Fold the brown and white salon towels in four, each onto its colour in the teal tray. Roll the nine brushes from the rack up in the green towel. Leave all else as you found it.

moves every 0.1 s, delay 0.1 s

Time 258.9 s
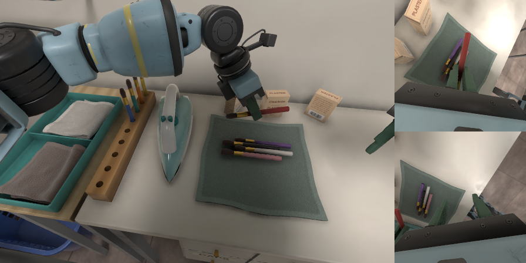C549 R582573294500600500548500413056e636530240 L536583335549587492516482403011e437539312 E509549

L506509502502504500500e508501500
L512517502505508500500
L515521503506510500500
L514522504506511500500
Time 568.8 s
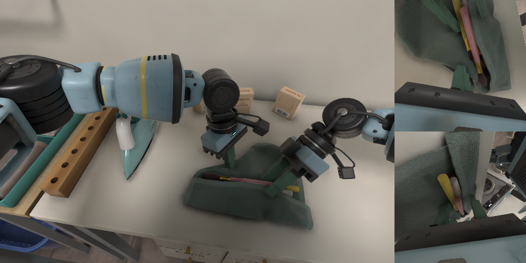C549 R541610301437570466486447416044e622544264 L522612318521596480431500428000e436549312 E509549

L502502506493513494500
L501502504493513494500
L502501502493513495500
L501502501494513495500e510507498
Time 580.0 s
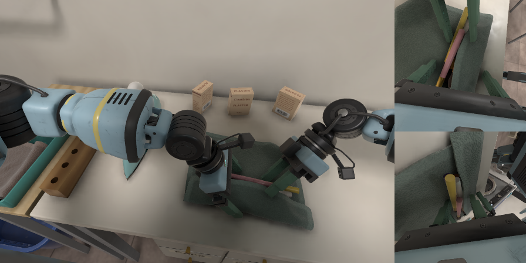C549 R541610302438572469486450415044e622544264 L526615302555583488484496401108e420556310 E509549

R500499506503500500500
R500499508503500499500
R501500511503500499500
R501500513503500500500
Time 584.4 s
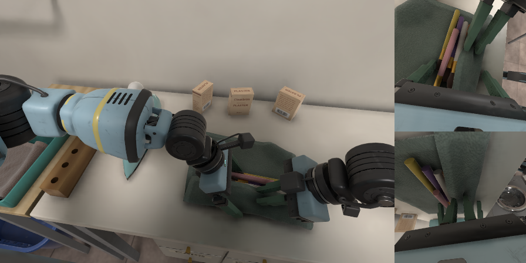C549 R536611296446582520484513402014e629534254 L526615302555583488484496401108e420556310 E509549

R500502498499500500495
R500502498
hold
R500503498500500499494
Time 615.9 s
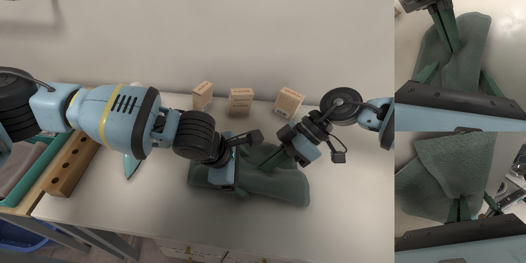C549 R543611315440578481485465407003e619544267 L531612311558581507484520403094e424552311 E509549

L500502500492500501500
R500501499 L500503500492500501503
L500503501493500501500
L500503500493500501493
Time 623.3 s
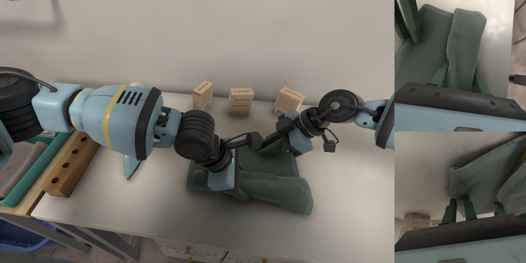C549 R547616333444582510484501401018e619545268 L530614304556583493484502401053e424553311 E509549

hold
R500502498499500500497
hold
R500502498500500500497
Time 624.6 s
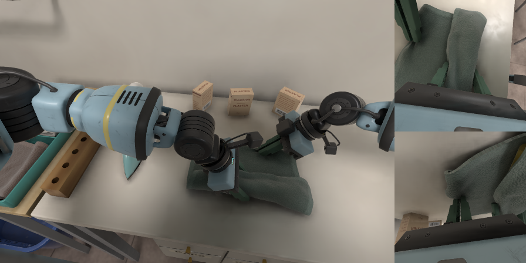C549 R547616331444583510483500401005e619544267 L530614304556583493484502401053e424553311 E509549

R500503499
hold
hold
R500500500
R500497500
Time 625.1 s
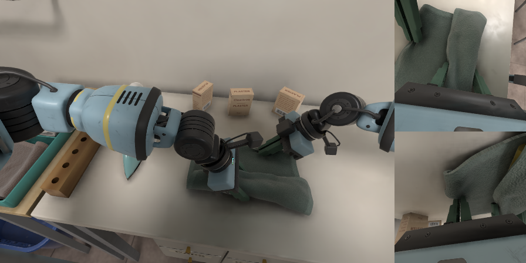C549 R547616331444583510483501401005e620544267 L530614304556583493484502401053e424553311 E509549

R500495500
R500495501 L500500500500500500497
R500495502 L500500500500500500496
R500496502
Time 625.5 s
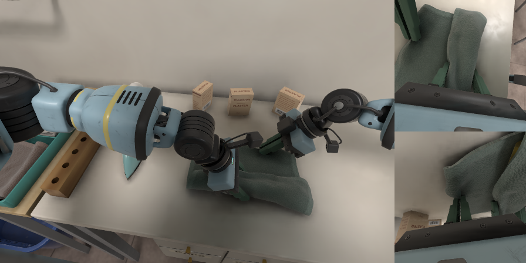C549 R547614331445583509484500401005e620543267 L530614304556583493484502401049e424553311 E509549

R501497502
R501497502 L500501499
R500497502
R500498502
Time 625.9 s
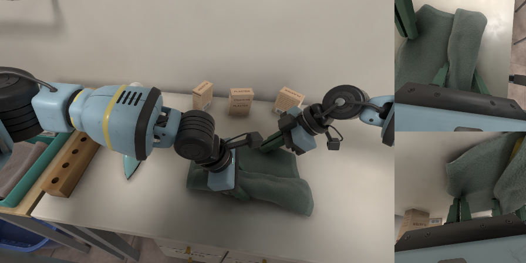C549 R547612332445583509483500401005e619543267 L530614304556583493484502401049e424553311 E509549

R500499503
R501499503 L500500499
hold
hold
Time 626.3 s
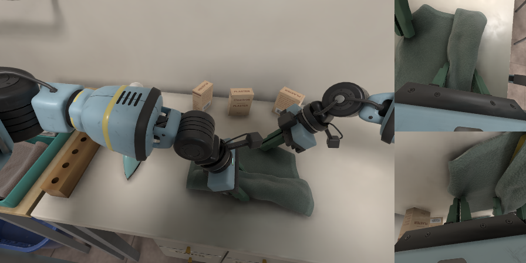C549 R547612333445583509484500401005e619543267 L530614304556583493484502401049e424553311 E509549

hold
hold
hold
R500500502
R500500503
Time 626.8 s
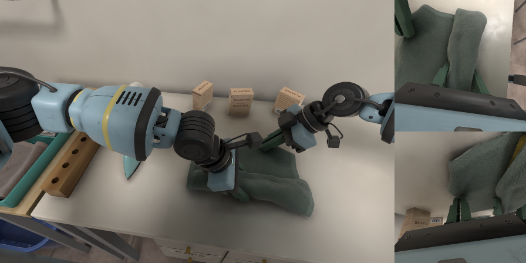C549 R547612333445583509484500401005e619543267 L530614304556583493484502401049e424553311 E509549

R500500503
R501500503
R501500504
R500499504
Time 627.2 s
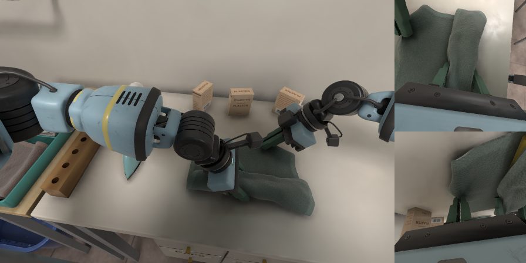C549 R547612334445583509484500401005e618543268 L530614304556583493484502401049e424553311 E509549

R500499504
R500499504
R500500503
R501499503
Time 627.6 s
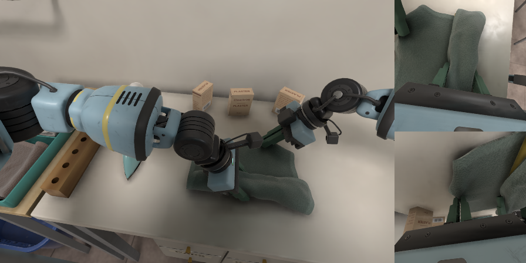C549 R547611336445583509484500401005e618543269 L530614304556583493484502401049e424553311 E509549

hold
hold
R500500501
hold
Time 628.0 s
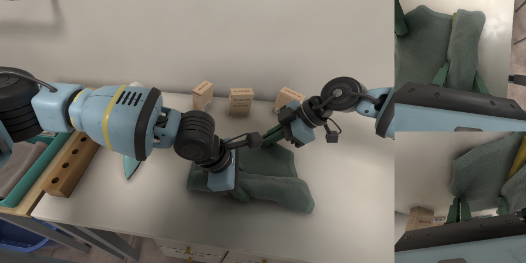C549 R548611337445583509484500401005e617544269 L530614304556583493484502401049e424553311 E509549

hold
R500494499
R500488497
R500486496
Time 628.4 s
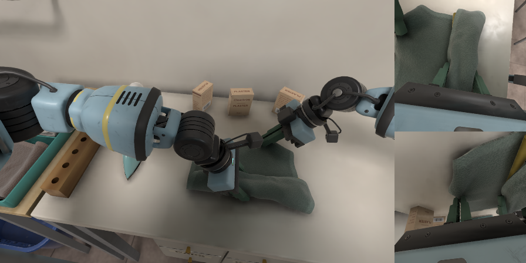C549 R547610336445583509484500401005e617543269 L530614304556583493484502401049e424553311 E509549

R499487495
R499486495e503489496
R499486494e504489495
R499486492e505491494
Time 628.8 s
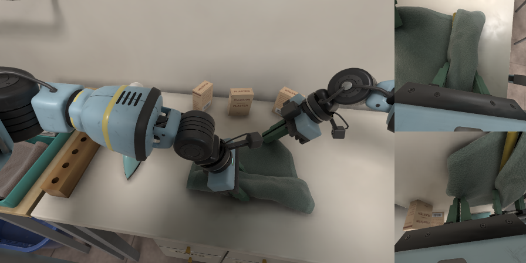C549 R547604334445583509484500401005e619540267 L530615304556583493484502401049e424553311 E509549

R500487490e506493493
R499485491e505490493 L500500500
R498488489
R498489489
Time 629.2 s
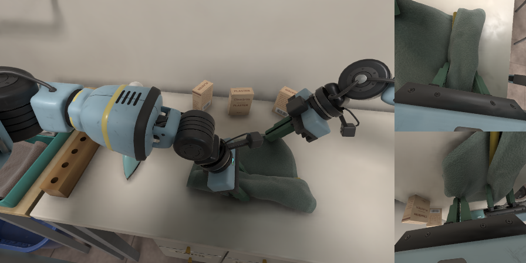C549 R547598331445583510483500401005e621535264 L530614304556583493484502401049e424553311 E509549

R499491488
R498490488
R497491487
R498492487
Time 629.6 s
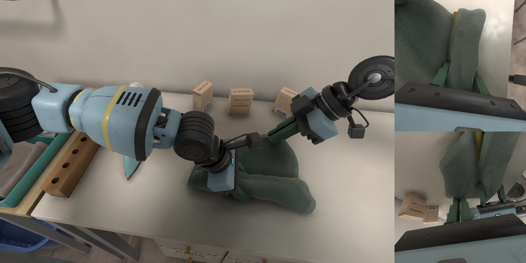C549 R546594326445583510483500401005e623533261 L530615304556583493484502401049e424553311 E509549

R499493487
R498495486
R497496485
R497496485
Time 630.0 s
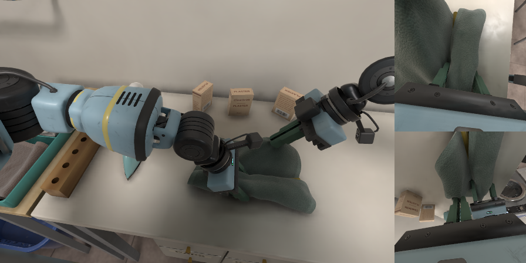C549 R545591320445583510483500401005e626531258 L530615304556583493484502401049e424553311 E509549

R498496485
R498497485
R498498484e504496492
R497500483e504496492
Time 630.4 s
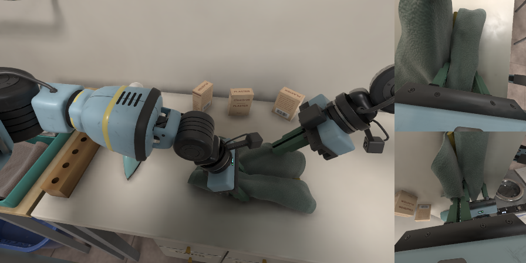C549 R544589313445583510483500401005e628530254 L530615304556583493484502401049e424553311 E509549

R497501482e505498492
R497502483e505498492
R498505482
R498507483
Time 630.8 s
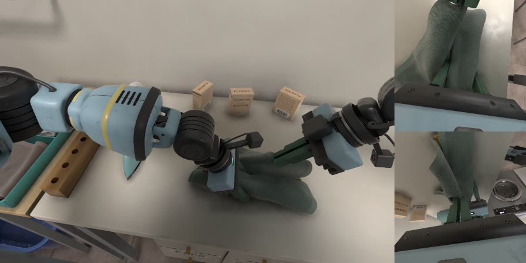C549 R542589306445583510483501401005e630528251 L530614304556583493484502401049e424553311 E509549

R497506485
R498510485
R498511486 L500500500
R498511488
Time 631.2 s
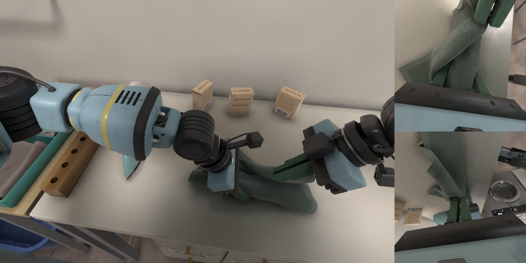C549 R541592299445583510483500401005e631529248 L530614304556583493484502401049e424553311 E509549

R499511489
R499511491
R499511492
R499512494
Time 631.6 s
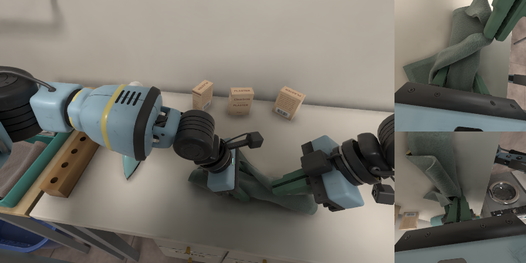C549 R541597294445583510483500401005e632531247 L530614304556583493484502401049e424553311 E509549

R500513496e499502502
R500513498
R500512499
R500508499
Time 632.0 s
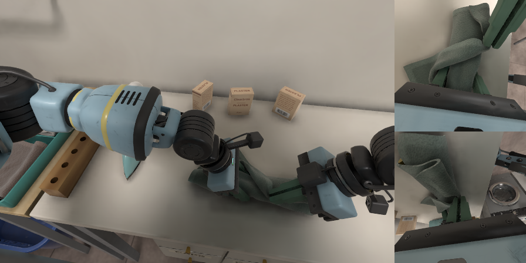C549 R540603292445583510484500401005e632532248 L530614304556583493484502401049e424553311 E509549

hold
hold
hold
R500503500
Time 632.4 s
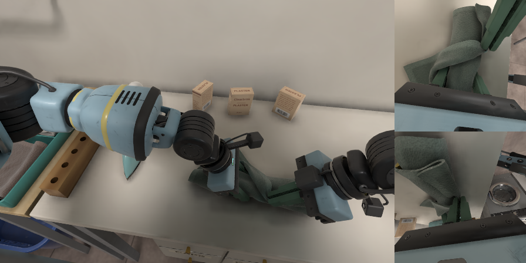C549 R540605292445583510484500401005e632533248 L530614304556583493484502401049e424553311 E509549

R500507501
R501508501
R501506501
R500505501
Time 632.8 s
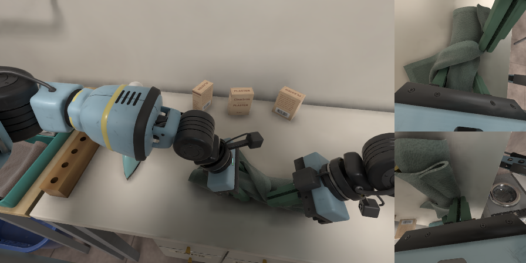C549 R540607292444583510484500401005e632534249 L530614304556583493484502401049e424553311 E509549

R500505500 L500500500500500500505
hold
hold
L500500501
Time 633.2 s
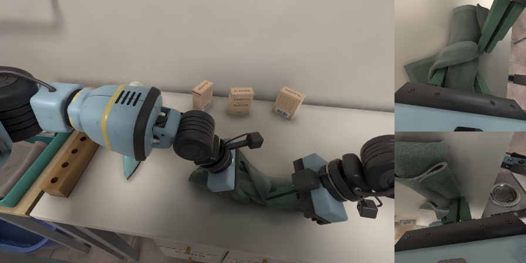C549 R540608292444583510484500401005e632535249 L530614304556583493484502401054e424553311 E509549

hold
hold
hold
hold
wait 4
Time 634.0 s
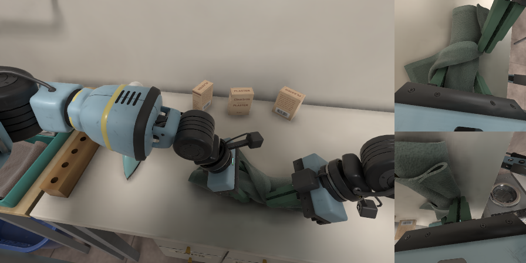C549 R540608292444583510484500401005e632535249 L530614304556583493484502401054e424553311 E509549

hold
hold
hold
hold
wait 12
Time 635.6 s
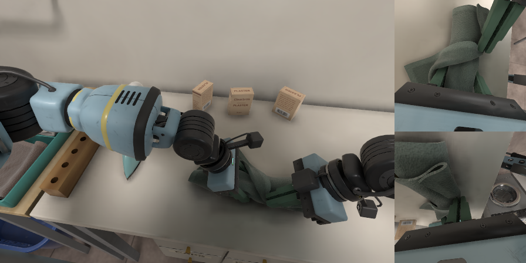C549 R540608292444583510484500401005e632535249 L530614304556583493484502401054e424553311 E509549

hold
hold
hold
hold
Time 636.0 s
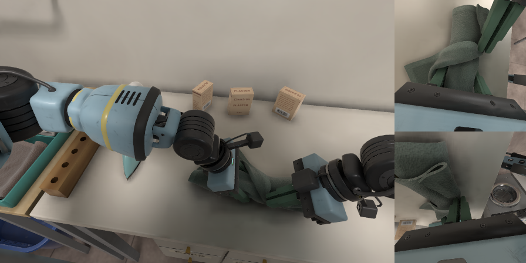C549 R540608292444583510484500401005e632535249 L530614304556583493484502401054e424553311 E509549

hold
hold
hold
hold
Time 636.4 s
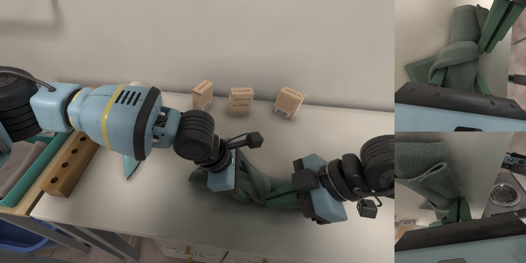C549 R540608292444583510484500401005e632535249 L530614304556583493484502401054e424553311 E509549

hold
hold
hold
hold
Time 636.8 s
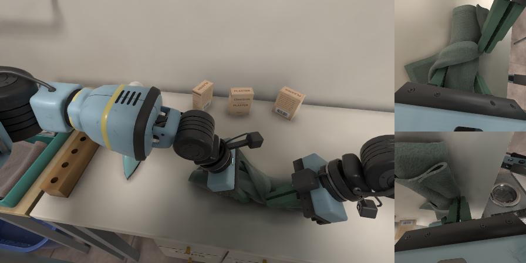C549 R540608292444583510484500401005e632535249 L530614304556583493484502401054e424553311 E509549

hold
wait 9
L500500501499500500504
hold
L500500501
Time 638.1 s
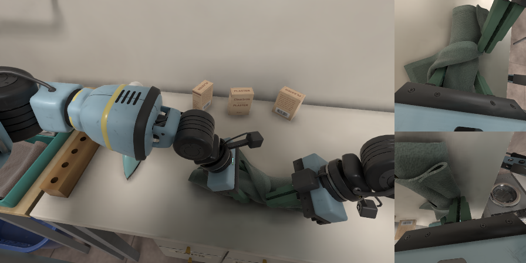C549 R540608293444583510484500401005e632535249 L530614304556582492484502401058e424553311 E509549

L499499501
L498497501
L497494501
L495492501500500500505
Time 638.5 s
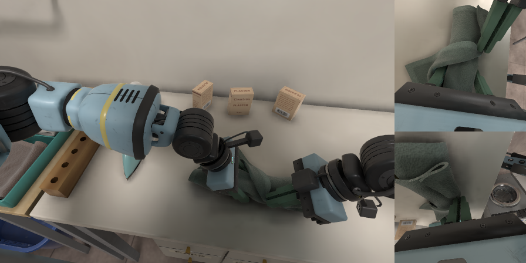C549 R540608293444583510484500401005e632535249 L530613304556582492484502401058e423553311 E509549

L493490501
L492490502
L492489502500500500497
L493489501
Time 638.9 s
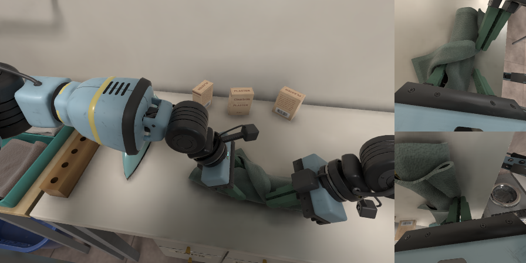C549 R540608292445583510484500401005e632535249 L527609304556582492484502401062e420550311 E509549

L494490501e494490499
L493490501
L493490501
L493489500
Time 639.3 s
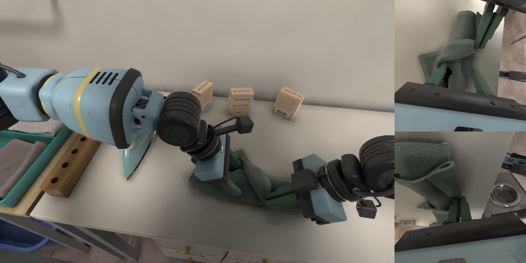C549 R540608292445583509484500401005e632535249 L524604305556582492484502401059e417547310 E509549

L492488500
L492489501
L495494501
L499498500
